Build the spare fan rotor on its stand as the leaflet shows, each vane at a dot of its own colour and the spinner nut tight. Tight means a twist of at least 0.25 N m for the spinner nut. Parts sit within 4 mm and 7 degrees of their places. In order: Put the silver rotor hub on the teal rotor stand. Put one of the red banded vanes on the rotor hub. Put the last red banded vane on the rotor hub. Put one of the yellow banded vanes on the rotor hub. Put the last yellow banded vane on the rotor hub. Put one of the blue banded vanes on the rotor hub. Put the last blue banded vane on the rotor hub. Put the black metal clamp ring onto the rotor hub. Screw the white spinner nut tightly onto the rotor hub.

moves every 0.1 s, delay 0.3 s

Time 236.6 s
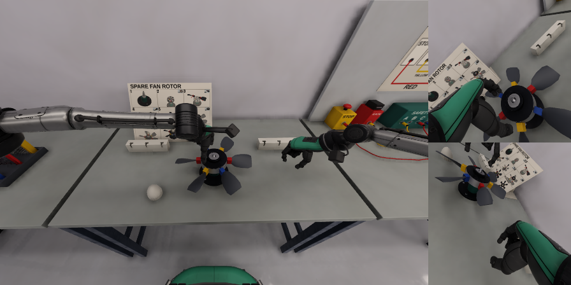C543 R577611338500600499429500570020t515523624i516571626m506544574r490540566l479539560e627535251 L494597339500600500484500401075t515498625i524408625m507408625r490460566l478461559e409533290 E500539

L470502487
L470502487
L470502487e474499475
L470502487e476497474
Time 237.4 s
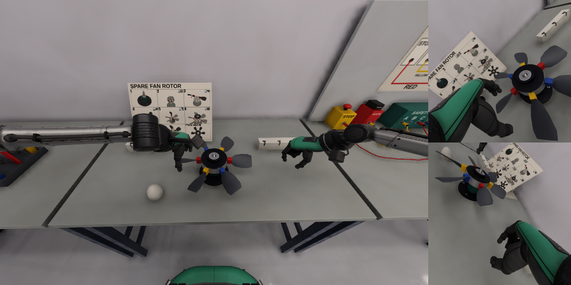C543 R577611338500600499429500570020t515523624i516571626m506544574r490540566l479539560e628535251 L473598330500600501484501401075t515498625i524408625m507408625r490460566l478461559e391533274 E500539

L470502487
L471504488
L474508489500500501500
L479512490
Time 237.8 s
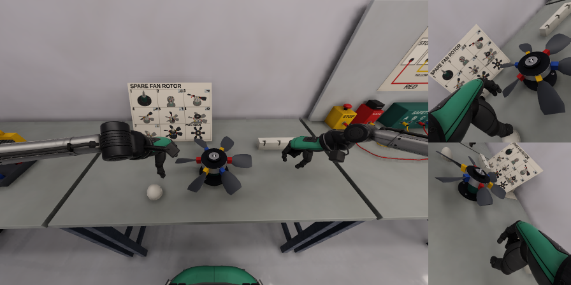C543 R577611338500600499429500570020t515523624i516571626m506544574r490540566l479539560e628535251 L461599325500600501484501401075t515498625i524408625m507408625r490460566l478461559e382535260 E500539

L483518492
L485524494
L488528496
L490528497
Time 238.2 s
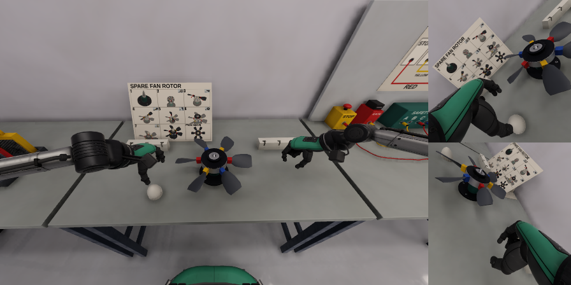C543 R577611338500600499429500570020t515523624i516571626m506544574r490540566l479539560e628535251 L450602320499600501484501401075t515498625i524408625m507408625r490460566l478461559e377537248 E500539

L493524498
L496517498
L498508499
hold
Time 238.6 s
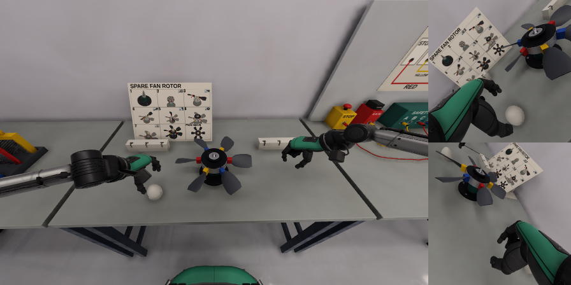C543 R577611338500600499429500570020t515523624i516571626m506544574r490540566l479539560e628535251 L445613318499600500484500401075t515498625i524408625m507408625r490460566l478461559e376540243 E500539

hold
hold
hold
hold
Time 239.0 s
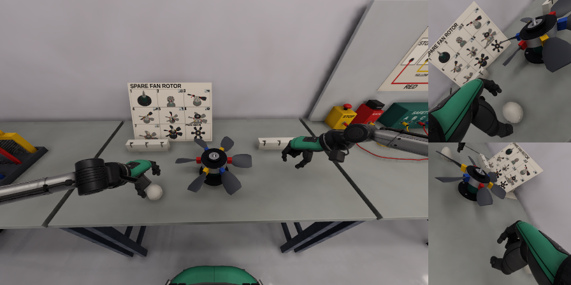C543 R577611338500600499429500570020t515523624i516571626m506544574r490540566l479539560e628535251 L444617317499600501484500401075t515498625i524408625m507408625r490460566l478461559e376541243 E500539

Li500501500m500501500
L500502499t500497500i500502500m500502500r500500499
L500504499t500501500i500501500m500501500
L500505500t500496500i500502500m500503500
L500505500t500486500i500507500m500507499r500500498l501499498
L500506499t500501500i501500500m500501500r500500501l501500500
L500506499t500503500i500499500r500500501l500500501
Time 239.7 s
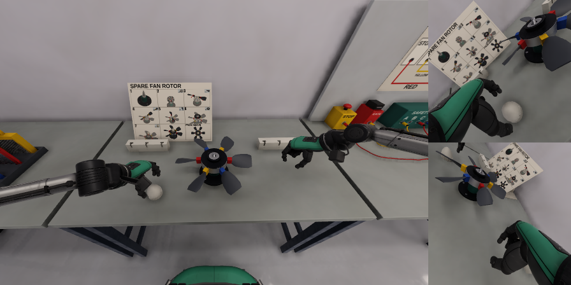C543 R577611338500600499429500570020t515523624i516571626m506544574r490540566l479539560e628535251 L444618317499600501484500401073t515497625i523410625m507410625r490460566l478461559e376541243 E500539

L500505500m500496501
L500505500
L500506499
L500506499
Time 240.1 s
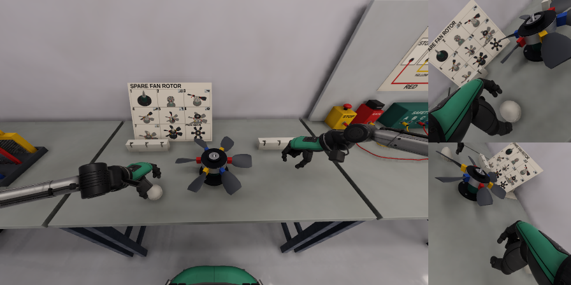C543 R577611338500600499429500570020t515523624i516571626m506544574r490540566l479539560e628535251 L444621317499600501484500401069t515495625i524411625m507412625r490460566l479461559e376541244 E500539

L500506500
L500505500
L500505499e501499503
L500506499e501499503
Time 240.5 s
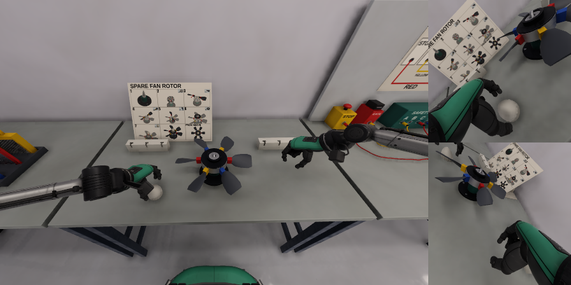C543 R577611338500600499429500570020t515523624i516571626m506544574r490540566l479539560e628535251 L444623317499600501484500401070t515496625i524411625m507410626r490460566l478461560e376542245 E500539

L500506500e501499504
L500506499
L500505500
L500505500
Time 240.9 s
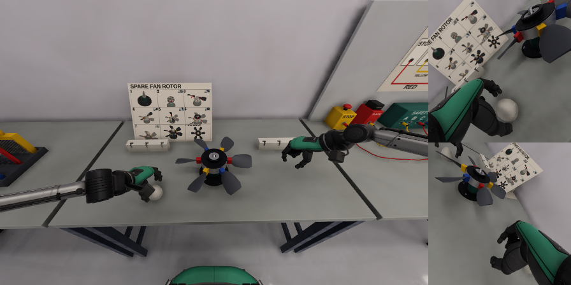C543 R577611338500600499429500570020t515523624i516571626m506544574r490540566l479539560e628535251 L444626317499600500484500401070t515496625i524411625m507410626r490460566l478461560e377542246 E500539

L500506500
L500506499
L500506499
L500506500
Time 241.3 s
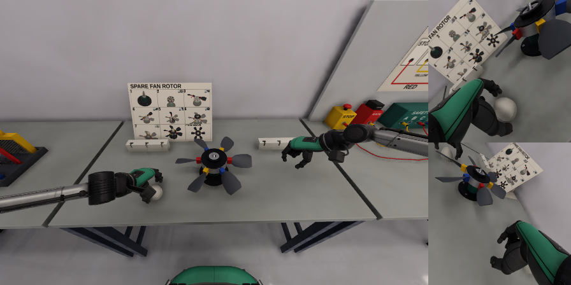C543 R577611338500600499429501570020t515523624i516571626m506544574r490540566l479539560e628535251 L444628317499600501484500401070t515496625i524411625m507410626r490460566l478461560e377542247 E500539

L500506500
L500505499
L500505499500500499500
hold
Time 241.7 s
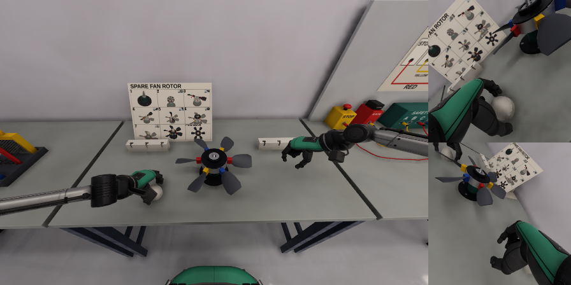C543 R577611338500600499429500570020t515523624i516571626m506544574r490540566l479539560e628535251 L444631317499600501484500401070t515496625i524411625m507410626r490460566l478461560e377543248 E500539

L499501500
L500500500
hold
hold
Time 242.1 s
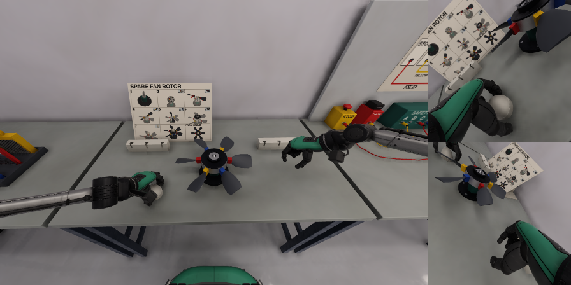C543 R577611338500600499429500570020t515523624i516571626m506544574r490540566l479539560e628535251 L444633317500600501484500401070t515496625i524411625m507410626r490460566l478461560e377544249 E500539

hold
Lt500498500i500504500m500504500
Lt500497500i500505500m500505500
Lm500505500
Lt500497500i500505500m500505500
Lt500497500i500505500m500505500
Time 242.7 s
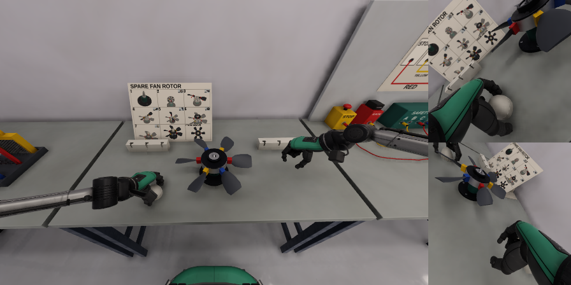C543 R577611338500600499429500570020t515523624i516571626m506544574r490540566l479539560e628535251 L444633317500600501484501401068t515495625i523413625m506412626r490460566l478461560e377544249 E500539

Lt500497500i500505500m500505500
Lt500497500i500505500m500505500
Lt500497500i500505500m500506500
Lt500496500i500505500m500506500
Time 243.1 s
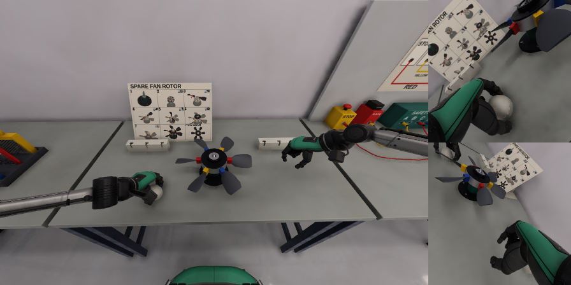C543 R577611338500600499429500570020t515523624i516571626m506544574r490540566l479539560e628535251 L444633317500600501484501401058t515492625i523419625m506419626r490460566l478461560e377544249 E500539

Lt500496500i500505500m500506500
Lt500501500i500505500m500500499
Lt500491499i500504499m500505498r500500499l501500499
Lt501476496i499509498m500511496r500500497l501500497
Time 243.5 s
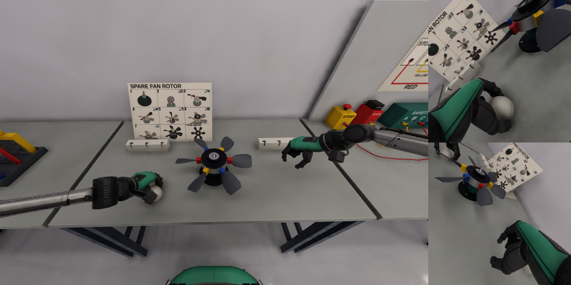C543 R577611338500600499429500570020t515523624i516571626m506544574r490540566l479539560e628535251 L444633317500600501484501401050t515489625i524425626m506424626r490460566l478461560e377544249 E500539

Lt503463491i498515496m499516495
Lt503464491i498516496m499517495r500500497l501500497
Lt503463490i498519495m499520494r500500497l501500497
hold
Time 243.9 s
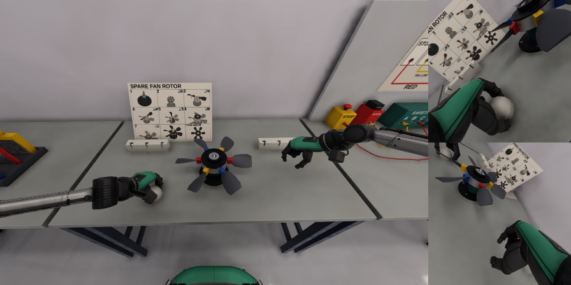C543 R577611338500600499429500570020t515523624i516571626m506544574r490540566l479539560e628535251 L444633317500600501484501401046t515487624i524427625m507426625r490460564l479461558e377544249 E500539

Lr500500497l500500498
Lr500500497l500500498
L500498500
L500491500r500499498l500499498
L500483500500499500500
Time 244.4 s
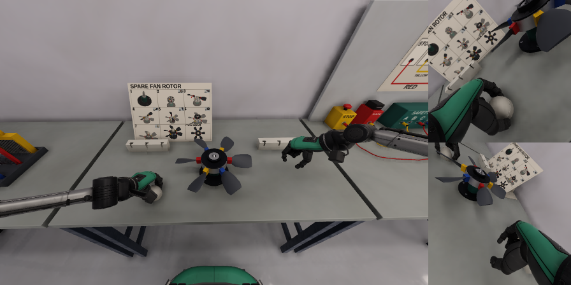C543 R577611338500600499429500570020t515523624i516571626m506544574r490540566l479539560e628535251 L444633317500600501484501401045t515486624i524427625m506426625r490460561l479461555e377544249 E500539

L500474500500497500500
L499468500500496501500r499499499l500499499
L500465500500497501500
L501466500500497500500
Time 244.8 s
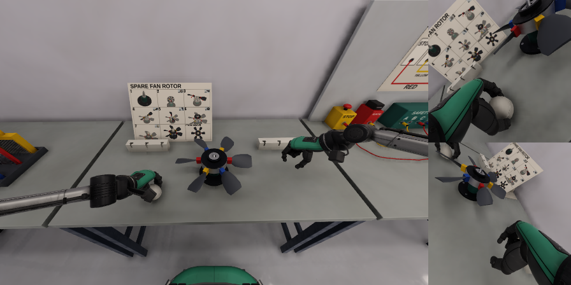C543 R577611338500600499429501570020t515523624i516571626m506544574r490540566l479539560e628535251 L444630316500600501485501401045t515486624i524427625m506426625r490459558l479460552e377543247 E500539

L504468501500497500500r500499499l500499499
L507471503500495500500
L513475506500491500500
L519478508500487500500
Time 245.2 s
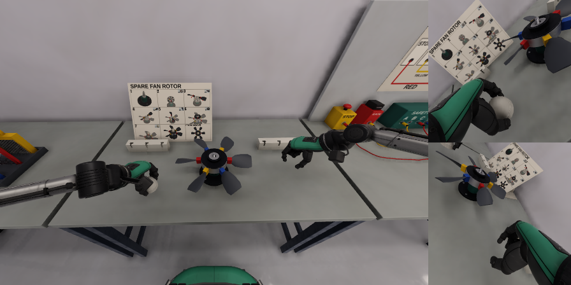C543 R577611338500600499429500570020t515523624i516571626m506544574r490540566l479539560e628535251 L444616317499600501489501401045t515486624i524427625m506426625r490459557l478459551e376540243 E500539

L524481510499485500500e515491543
L526483511499484500500
L527483512500484500500
L528485511500484500500
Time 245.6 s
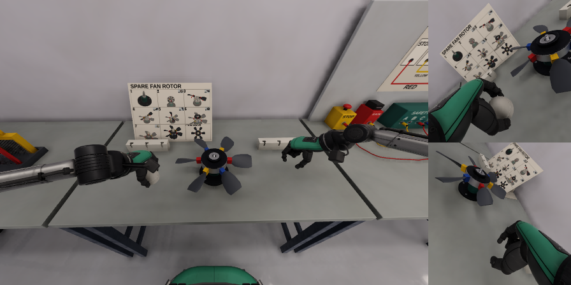C543 R577611338500600499429501570020t515523624i516571626m506544574r490540566l479539560e628535251 L448606318500600501499501400045t515486624i524427625m506426625r490458556l478458551e377539249 E500539

L529487512500485500500
L530491512500485501500
L531494512500485501500e539495540
L532497512500484500500e541497536
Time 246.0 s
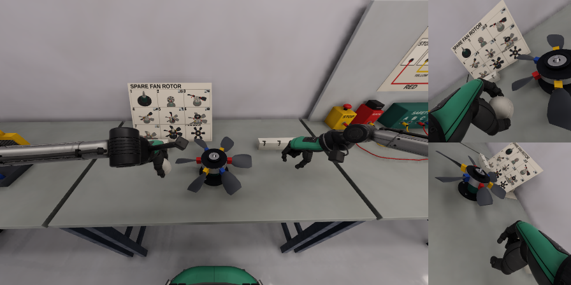C543 R577611338500600499429501570020t515523624i516571626m506544574r490540566l479539560e628535251 L460599323500600500525500403045t515486624i524427625m506426625r490458556l478458551e386535268 E500539

L532498513500484500500e543500532
L531499513500485500500e542503527
L530500513500485500500e542504523
L531500514501485500500e542504520
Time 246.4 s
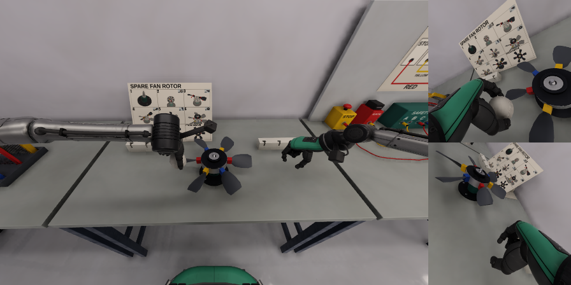C543 R577611338500600499429501570020t515523624i516571626m506544574r490540566l479539560e628535251 L472596329499600500546500411045t515486624i524427625m506426625r490458556l478458551e402534285 E500539

L531500513501485500500e544499517
L531501513500485500500e546492514
L530502514500485500500e546486510
L527505513500487500500e542493507
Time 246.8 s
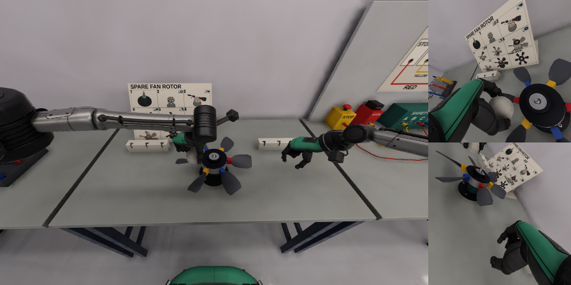C543 R577612338500600499429501570020t515523624i516571626m506544574r490540566l479539560e628535251 L484596334499600500562500422045t515486624i524427625m506426625r490458556l478458551e419535295 E500539

L521506511501490499500e531501504
L513508507501493499500
L505504504
L501501501500499500500
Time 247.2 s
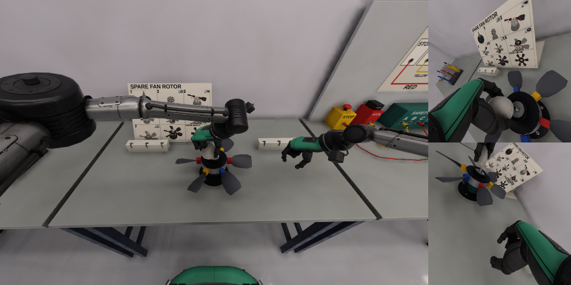C543 R577612338500600499429500570020t515523624i516571626m506544574r490540566l479539560e627535251 L497598340499600500579501438045t515486624i524427625m506426625r490458556l478458551e438532300 E500539

hold
hold
hold
hold
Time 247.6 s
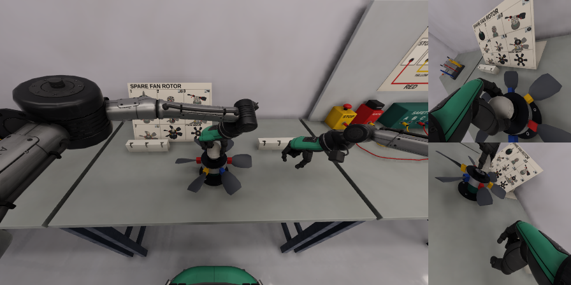C543 R577611338500600499429501570020t515523624i516571626m506544574r490540566l479539560e628535251 L501599342499600500583500444045t515486624i524427625m506426625r490458556l478458551e443534300 E500539

hold
L500501501499500501500
L500502501
L500502501
L500502500
hold
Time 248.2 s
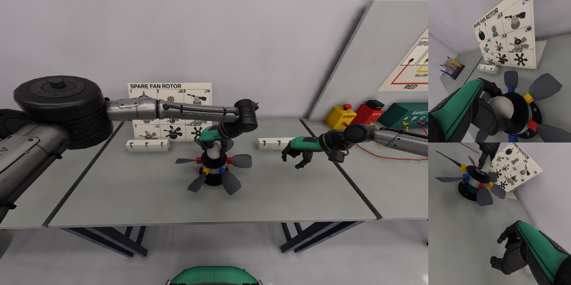C543 R577611338500600499429501570020t515523624i516571626m506544574r490540566l479539560e628535251 L501600342499600499583500444045t515486624i524427625m506426625r490458556l478458551e444534301 E500539

L500501499
L500501500
L500501500
L500501500
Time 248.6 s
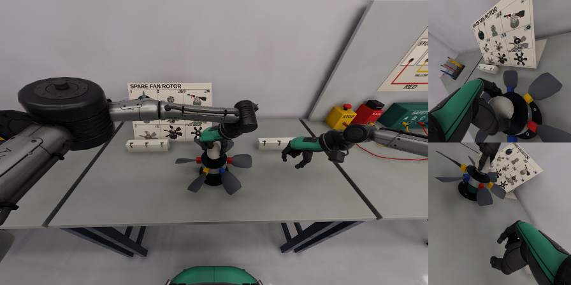C543 R577611338500600499429500570020t515523624i516571626m506544574r490540566l479539560e628535251 L501601343499600499583501444045t515486624i524427625m506426625r490458556l478458551e444534301 E500539

L500501499
L500501499
L500502499
L500503500
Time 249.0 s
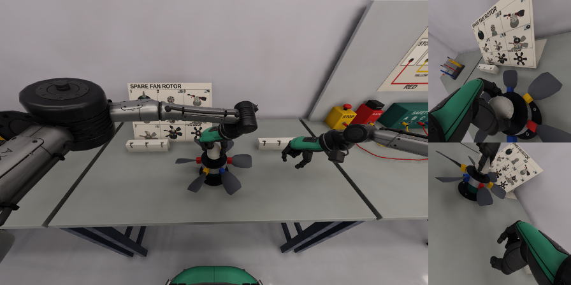C543 R577611338500600499429500570020t515523624i516571626m506544574r490540566l479539560e628535251 L501601343499600499583501444045t515486624i524427625m506426625r490458556l478458551e444535301 E500539

L500499500
hold
hold
hold
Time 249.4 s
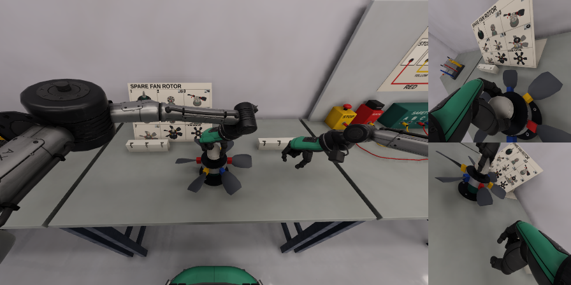C543 R577611338500600499429501570020t515523624i516571626m506544574r490540566l479539560e628535251 L501602343499600499583501444045t515486624i524427625m506426625r490458556l478458551e444535301 E500539

hold
hold
hold
L500501500500503500500
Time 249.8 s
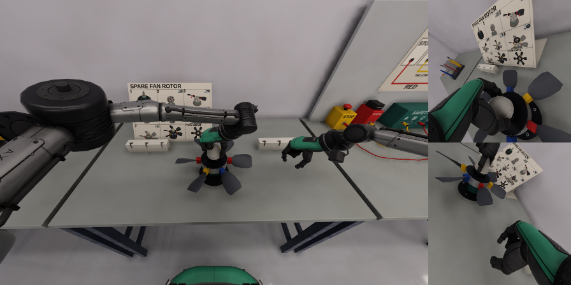C543 R577611338500600499429501570020t515523624i516571626m506544574r490540566l479539560e628535251 L501602343498600499583501444045t515486624i524427625m506426625r490458556l478458551e444535301 E500539

L500501500500507500500
L500501499500513500500
L501501500500517500500
L501500500500519500500
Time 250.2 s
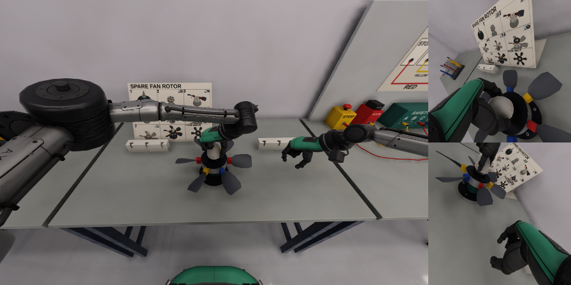C543 R577611338500600499429500570020t515523624i516571626m506544574r490540566l479539560e628535251 L501601343499600499582501443045t515486624i524427625m506426625r490458556l478458551e444535301 E500539

L501500500500520500500
L501500499500520500500
L501501499500520500500
L501501499500520499500
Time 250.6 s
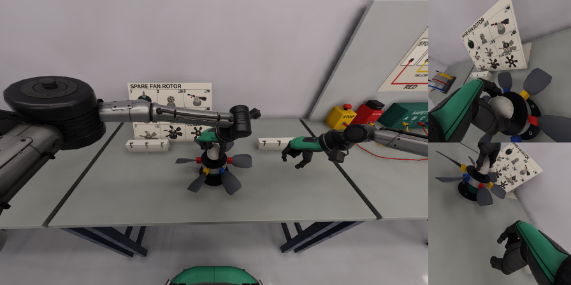C543 R577611338500600499429501570020t515523624i516571626m506544574r490540566l479539560e628535251 L501602343498600499570501428045t515486624i524427625m506426625r490458556l478458551e439534300 E500539

L501501499500520499500
L501501499500519500500
L502501499500519500500
L502501500500520500500
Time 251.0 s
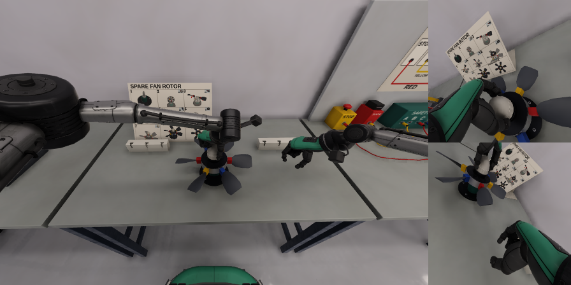C543 R577611338500600499429500570020t515523624i516571626m506544574r490540566l479539560e628535251 L501602343498600500543501410045t515486624i524427625m506426625r490458556l478458551e432532299 E500539

L501501500499520500500
L501501499499520500500
L501501499500520499500
L501501499500520499500
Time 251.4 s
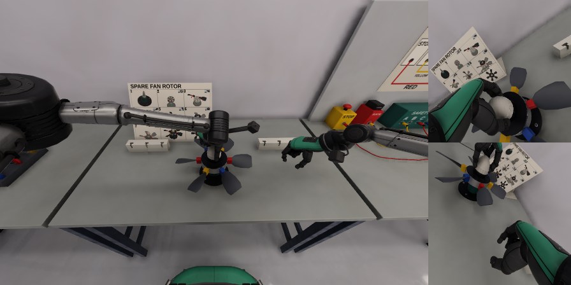C543 R577611338500600499429500570020t515523624i516571626m506544574r490540566l479539560e628535251 L502602343498600501517501401045t514486624i524427625m506426625r490458556l478458551e426532297 E500539

L501501499500520500500
L502501499500520500500
L502500499499520500500
L502501499499520499500
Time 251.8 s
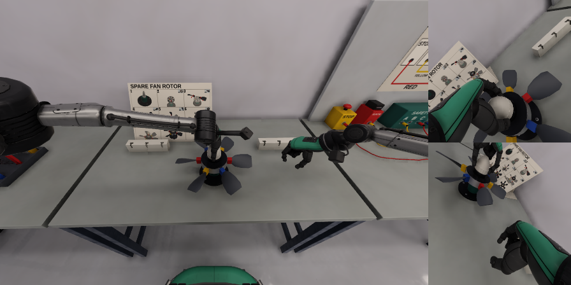C543 R577611338500600499429500570020t515523624i516571626m506544574r490540566l479539560e628535251 L502602343498600501488501401045t514486624i524427625m506426625r490458556l478458551e419532295 E500539

L502501499500519499500
L501500499500519500500
L502500499499520500500
L502501499499520500500
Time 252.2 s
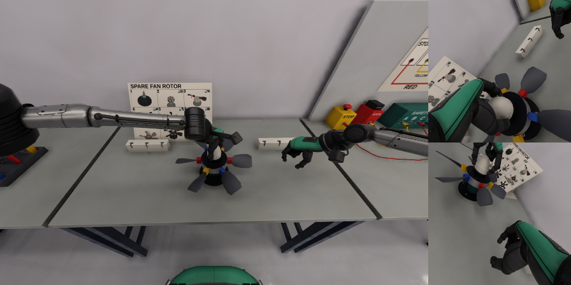C543 R577611338500600499429501570020t515523624i516571626m506544574r490540566l479539560e628535251 L502602343498600501460500408045t514487624i523428625m506426625r490458556l478458551e414532293 E500539

L501501499500520499500
L501501499500520499500
L501500499499520500500
L502500499499520500500
